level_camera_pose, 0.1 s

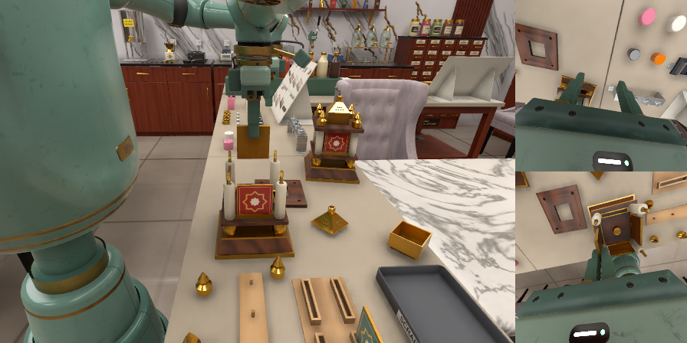R -6 174 528, 0 100 0, 7 0 -100, 4. L 35 185 860, 0 100 0, 0 0 100, 59. Base. Camera 386, 1 44 90, 100 -2 0
R499543382500600500507500400004 L509546465500600500500500600059 B500500500

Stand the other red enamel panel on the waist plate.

R498544382500600500506500400004
